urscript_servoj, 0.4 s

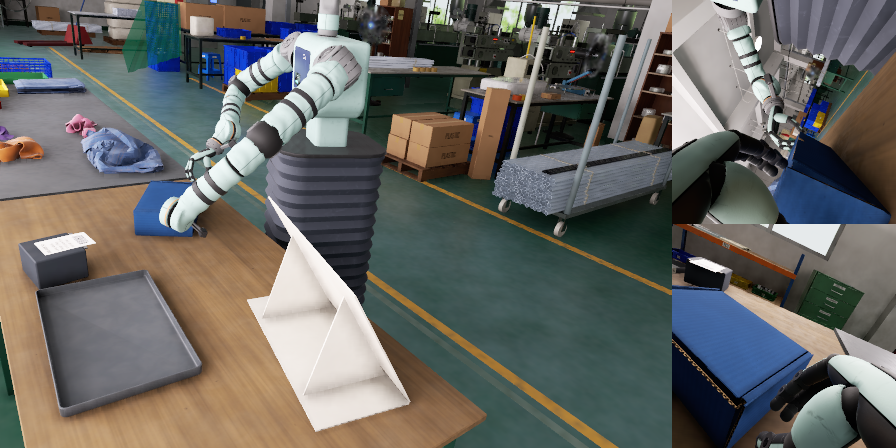R joints 40 47 -82 111 10 -56 122, 386 -80 881, 7 39 -92, 99 8 11, 20, tips 13 23 104, 18 55 105, 4 56 105. L joints 49 37 -89 37 -29 93 -1, 446 180 867, 16 -65 -74, 35 74 -58, 74, tips 13 4 105, 18 -81 106, 3 -83 105. Torso joints 381. Base. Camera 479 1553 1462, -32 -86 -40, -95 30 10
servoj([0.6936, 0.8261, -1.4337, 1.9380, 0.1814, -0.9692, 2.1337]) # right
rq_move(191) # right
set_thumb([0.013, 0.023, 0.104]) # right
set_index([0.018, 0.055, 0.105]) # right
set_middle([0.004, 0.056, 0.105]) # right
servoj([0.8566, 0.6401, -1.5531, 0.6421, -0.5140, 1.6230, -0.0220]) # left
rq_move(22) # left
set_thumb([0.013, 0.004, 0.105]) # left
set_index([0.018, -0.081, 0.106]) # left
set_middle([0.003, -0.083, 0.105]) # left
set_torso([0.381])
set_base([0.000, 0.000, 0.0000])

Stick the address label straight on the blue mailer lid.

servoj([0.8940, 0.9307, -1.5492, 1.9843, 0.2119, -0.7677, 1.9367]) # right
rq_move(190) # right
set_index([0.018, 0.056, 0.105]) # right
servoj([0.8853, 0.7574, -1.5379, 0.8364, -0.4854, 1.5258, 0.0590]) # left
rq_move(19) # left
set_index([0.018, -0.083, 0.106]) # left
set_torso([0.380])
set_base([0.000, 0.000, -0.0005])
